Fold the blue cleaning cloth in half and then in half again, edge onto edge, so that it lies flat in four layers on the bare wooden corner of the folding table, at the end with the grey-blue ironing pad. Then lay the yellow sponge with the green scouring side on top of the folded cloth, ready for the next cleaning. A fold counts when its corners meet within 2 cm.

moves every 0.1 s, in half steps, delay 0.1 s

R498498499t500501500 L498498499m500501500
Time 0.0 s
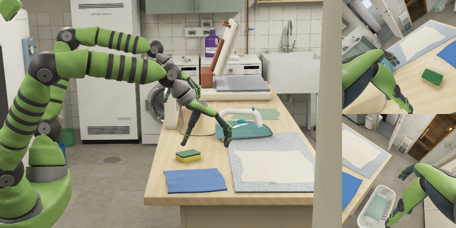C515 R522627634500600500600500494118t515472641i523610644m506610644e402560619 L505626784500600500400500506118t515527641i523390644m506390644e386556788

R495500504500490500500t500506502i500494500m500494500 L495500493500510500500t500495502i500506500m500506500
R489504512500476500500t500511502i500488500m500488500 L494504483500524500500t500489502i500512500m500512500
R482510520500464500500t500511504i500488500m500488500 L490510469500534500500t500489502i500512500m500512500
R477514529501460498500t500512501i500488500m500488500 L488514459500538500500t500492503i500512500m500512500
R475516532501458498500t500509499i500488500m500488500 L485516453500540500500t500490500i500512500m500512500
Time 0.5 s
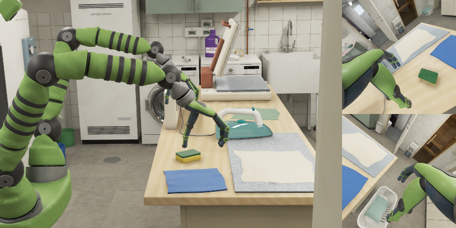C515 R520628637500600500599500510099t515483644i523598644m506598644e402560617 L504627781500600500402500521099t515517643i523402644m506402644e386556789

R476516535501458498500t500505498i500488500m500488500 L485516453498540499500t500492499i500512500m500512500
R476518535500458500500t500505500i500488500m500488500 L484516450498540499500i500512500m500512500
R476520535502458501500t500506501i500488500m500488500 L486518451498538499500t500495500i500512500m500512500
R474520534502458501500t500508499i500489500m500488500 L485518453500538500500t500492499i500511500m500511500
R474520534502458501500t500508499i500495500m500495500 L485518453500538500500t500491500i500505500m500505500
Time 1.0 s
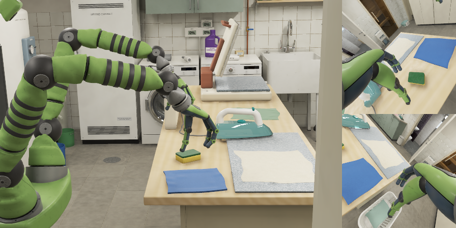C515 R515633645501600500590500543070t515493645i523578644m506579644e401561611 L501632769500600500414500551071t515508645i523422644m506422644e388557789

R474518534500458500500t500506501i500497500m500496500 L485518453500540500500t500493501i500503500m500504500
R474520534500460500500t500510501 L485520453500540500500t500490501i500502500
R477520533500460500500t500504501i500497500 L485520453500540500500t500494501i500501500m500501500
R477522533502458501500t500515503i499489498m500494499 L485520453498540499500t500493501i499507498m500503499
R477522533502458501500t500503500i500499500m500501500 L485520453498540499500t500499500i500501500m501500500
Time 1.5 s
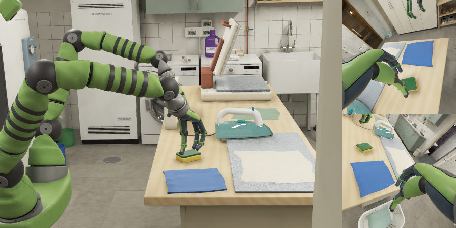C515 R509638654501600499570500571053t515504646i523572644m506573644e403564607 L498636758501600500435500576053t515495646i523427644m506427644e392558789

R475524532502458501500t500505500i500499499m500499499 L486522456499538502500t500497501i500502500m500501500
R475522532500458500500t500498499i501506501m500503501 L487522454499538502500t500487502i500506499m500503499
R477524533500458500500 L487524454500540500500t500498500i500498500m500499500
R477524533500458500500 L486522456500540500500
R478524531502460501500i500501500 L486524456500540500500
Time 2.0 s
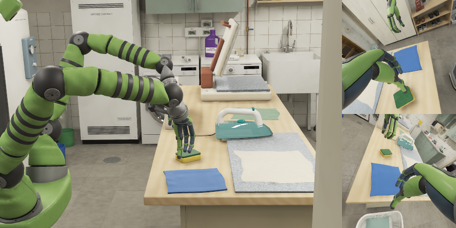C515 R504643662501600500542500591048t515509646i523572644m506573644e409568604 L496642747501600500463501593043t515488647i523431643m506429643e399560789

R476526530502460501500 L486524456500538500500
R478526531502458501500 L486526456500540500500
R479528530500458500500 L486526456500540500500
R479528530500458500500 L488526456499540502500
R479528530500458500500 L487528458499538502500
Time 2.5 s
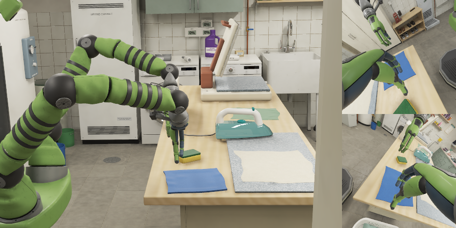C515 R500650669501600501509499600049t515509646i523573644m506573644e416574603 L493648737500600500495500600049t515491646i523428643m506427643e407564788

R480530528500458500500 L487530458500538500500
R480532528500460500500 L487532458498540499500
R481532526500460500500 L488532459498540499500
R482532524500458500500 L487534461500540500500
R482534524500458500500 L488534464500538500500
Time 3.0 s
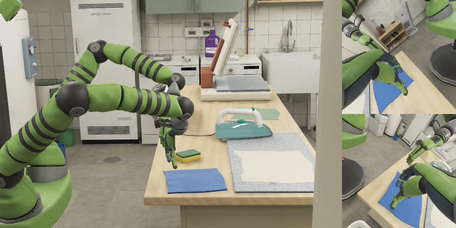C515 R495658675500600501476499597049t515509646i523573644m506573644e424581605 L491656727500600499527501596049t515491646i523428643m506427643e418570786

R483536523500458500500 L488536464500538500500
R484538521500460500500 L489538466500540500500
R487538520500458500500 L490540469500540500500
R489540517500458500500 L490542472500540500500
R490542515499458502500 L490544476500540500500
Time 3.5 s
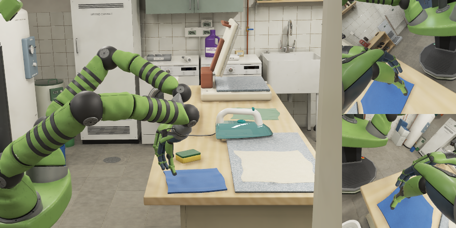C515 R492667680500600501444499583049t515509646i523573644m506573644e433589609 L488665719499600499556501583049t515491646i523428643m506427643e428576782

R491542511499460502500 L491546479500540500500
R492540510500460500500 L494546483500538500500
R494536506500458500500 L497540489500538500500
R496528503500458500500 L497532494500538500500
R497520501500458500500 L497522498500540500500
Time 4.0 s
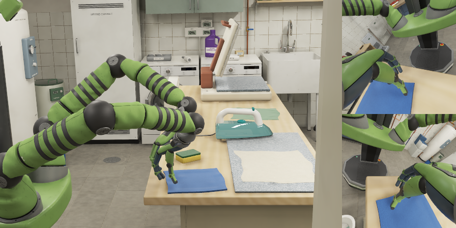C515 R491677683499600501419499559049t515509646i523573644m506573644e440597615 L487676715499600499579501561049t515491646i523428643m506427643e438584778

R497510501500468500500 L498514499500530500500
L498504499500516500500
L498500499
hold
hold
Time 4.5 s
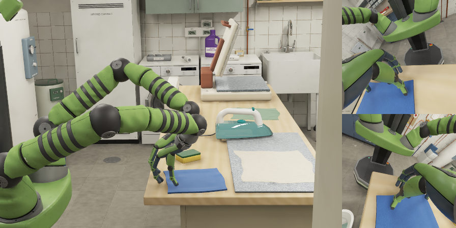C515 R491679683499600501410499544049t515509646i523573644m506573644e444602619 L487679715499600499589502546049t515491646i523428643m506427643e441588775

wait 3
R497498498 L496496500
hold
R496498500
hold
hold
R498500499 L498500499
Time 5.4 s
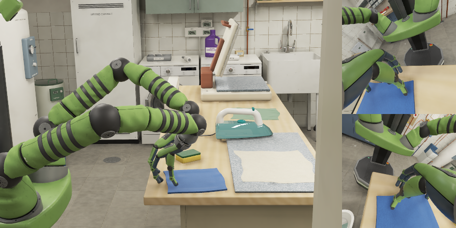C515 R490679683499600501411499545049t515509646i523573644m506573644e443601619 L487678715499600499588502547049t515491646i523428643m506427643e441588775

R499510493 L500512496
R501520487 L502522492503500499500
R501522487500498500500 L502524492
R498516492 L498516495
R488510493500500500500 L490510497500502500500t499500500
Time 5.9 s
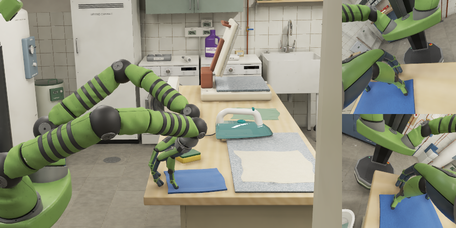C515 R491681681499600501410499544048t514509646i523573644m506573644e444602618 L487681714499600500588501547049t516492646i523428643m506427643e443590774

R476510489t501499500m500500499 L482510492
R457508483499504502500 L465510485499504502500t498498500
R440508476499506502500 L451508477499506502500
R429508472t504503500 L443508475499506502500t499494500
R427508471501506503500t504504501 L441508474498506503500
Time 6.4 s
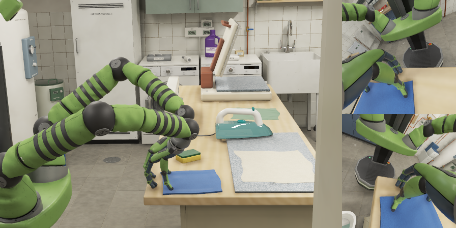C515 R483682678501600500411501546052t512505645i523573644m506573643e440598613 L481682711501600501590499544053t514495645i523428643m506427643e441587773

R429506475500506504500t505505501 L442508477498506503500t500494500
R434508475502506505500 L445508479498506503500t501494500
R441508479502504505500t505505501 L452508480
R449508481501504503500t504506501 L459508484501504503500t501495500
R460512489493504492500 L466512488504502493500
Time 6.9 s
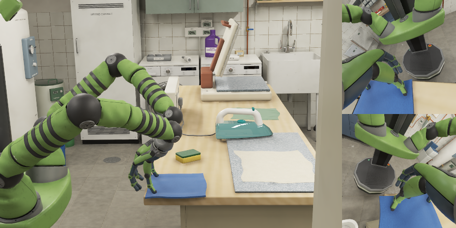C515 R469682673501600500413501549052t515506646i523573644m506573643e431589604 L470682706501600500591499541048t514491646i523428643m506427643e437583773

R470516497487502482500t504507501 L472516493509502480500t501497500
R474518502482500474500 L474520497512502470500
R477520504482500471500 L476520498515500469500
R482520504483502470500t503507501 L480520498515500469500
R485520503483502470500 L486522501515500469500t502496500
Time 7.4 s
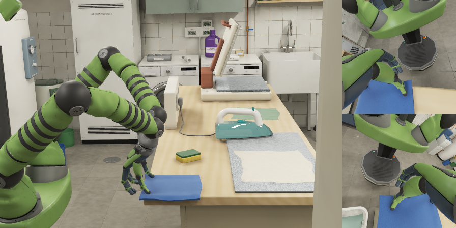C515 R464684672521597489416524549051t515507646i523573644m506573643e424580605 L466684704522597509589476539049t514492646i523428643m506427643e431575770

R488522500480500470500t503508501 L488522500516500468500
R490520501481500473500t501503500i500497500m500498500 L490522501515500469500t502498500i500502500m500502500
R494514499487500482500t500505501m500499500 L494516503509500480500t502495501m500501500
R497508496t500514502i499492498m500496499 L497508505t502486502i500507499m500504499
R501502494t500501500i500496500m500496500 L503504506t502499500i500503500m500504500
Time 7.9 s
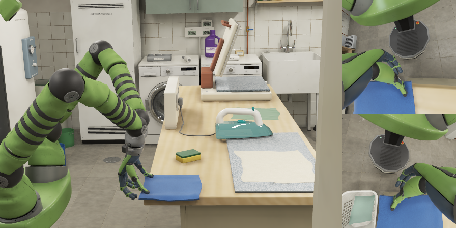C515 R464686672541588476424548544049t514507646i523570644m506572643e418572613 L466686704544588519581452534048t513492646i523429643m506428643e424568763

R503500495t501500500i500496501m500496501 L503502506t502500500i500504500m500504500
R505502496i500498501m500496501 L503502506i500503501m500504501
R505500496i500495500m500496500 L505502507m500504500
R503498495i500495500m500495500 L505500507i500504500m500505500
R503498495i500495500m500495500 L505498507i500505500m500505500
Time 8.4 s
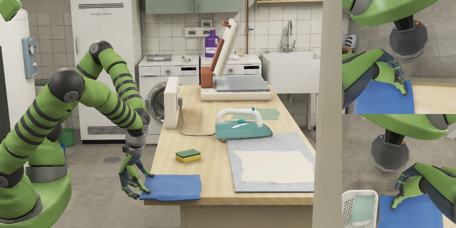C515 R465686671541588476424548544041t514507646i523563644m506565644e418572613 L467686705544588519581452534041t513492646i523436644m506435643e424568763

R502496497i500496500m500495500 L503496506i500505500m500505500
R504492497i500495500m500495500 L503494506i500505500m500505500
R504490497m500495500 L503492506i500505500m500505500
R502490497t501508501i499496498m500498499 L503492504t501494501i500503499m500501500
R501492498t501521502i498490496m500495498 L501492503t501481502i499509496m500504498
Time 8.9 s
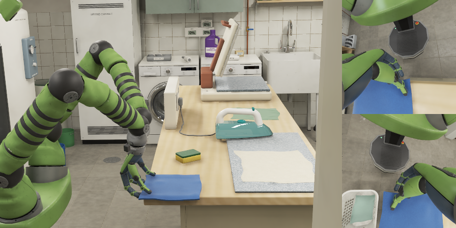C515 R466684670541588476424547544033t515508646i523556644m506557644e418572612 L468684706543588519581453535033t515491646i523444644m506443644e424568764

R498492499t500504500i500496500m500496500 L497492501t500496500i500504500m500504500
Rt499503500i501500502 L497494501t499497500
R497494501t499502499i501500502m500497501 L496496500t499498499i501500502m500503501
R497494501t500504500i501497501m500496501 L497494501i500503501m500504501
R497494501t500504500i500496500m500495500 L497492501t500496500i500504500m500505500
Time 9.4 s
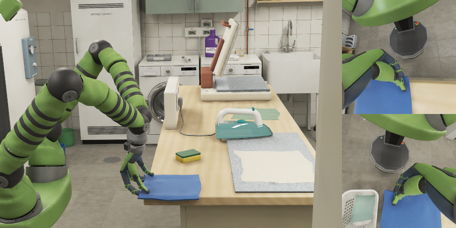C515 R466683670541588476424547544016t515520647i523551644m506552644e417571612 L468683706543588519581453535017t515481647i523449644m506448644e423568765

R497494501t500505500i500495500m500495500 Lt500495500i500505500m500505500
R498494499i500495500m500494500 L498494499t500495500i500505500m500506500
Rt500504500i500495500m500500499 Lt500495500i500505500m500505500
Rt500505500i500495500 Lt500495500i500505500m500506500
Rm500503500 Li500505500
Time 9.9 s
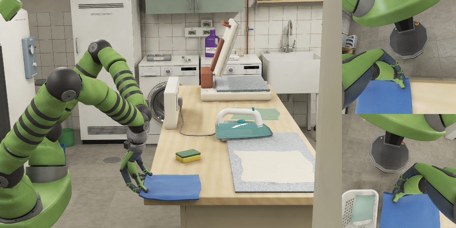C515 R466682670541588476424547544005t515525647i523544644m506546644e416571612 L468682706543588519581453535005t515475647i523455644m506456644e422567765

Lt500499500
Rt500505499 Lt501484500i497510495m499506497
Lt502469497i494517490m499510494
R497498501t501503500i498496498m500498499 L497498501t503457494i492521486m499513492
R497496501t502517499i495487493m500493497 L497496501
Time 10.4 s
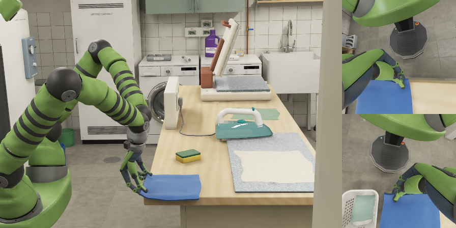C515 R466682670541588476424547544003t514528646i524544645m506549644e416571612 L468682706543588519581453535000t513474647i521458644m506459644e422567765

Rt503532496i493480488m499489494 Li495522486
Rt504541493i491476485m499488493 Lt505460493m503511493
Rm499489494 Li493521487
Rt505539493
Rt505539493i491478487m500488495
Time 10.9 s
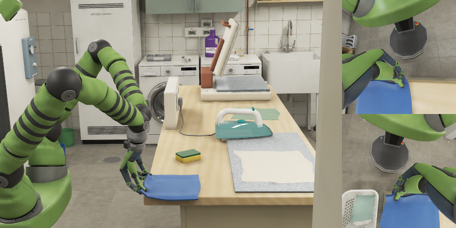C515 R466682670541588476424547544000t512532646i525541644m505545642e416571612 L468682706543588519581453535000t512471647i523459644m502460643e422567765

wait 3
R504486500503500504500 L504486500498498503500
R512472500503500506500 L512472500496498507500
R523456496505498507500 L522458501495498509500e499500506
R531450497505498507500 L530452500495498509500
R540452495505498507500 L538452501495498509500
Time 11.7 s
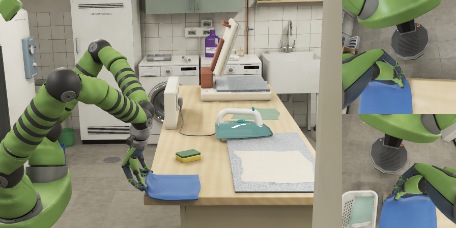C515 R468677670538590478422544545000t512533647i524542644m505546643e416571610 L470678706540590518582456536000t512471647i523459644m502460643e422567766

R547458494504498509500 L544456499495498509500
R553466495504498509500 L551466499498498508500
R558472494505498507500 L556472499498498508500
R560482495505498507500 L559482501497496510500
R563490494505498507500 L561490502495498509500
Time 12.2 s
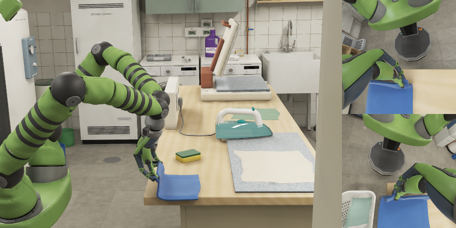C515 R480668669532593482418536545000t512533647i524542644m505546643e420575610 L481668706533593515584463539000t512471647i523459644m502460643e426570766

R563500494502498508500 L561498502496498507500
R563506494503500506500 L560504499496498507500
R561512493503498506500 L559514501496496507500
R558520494505498507500 L556522502495498509500
R556528494505498507500 L554528502495498509500
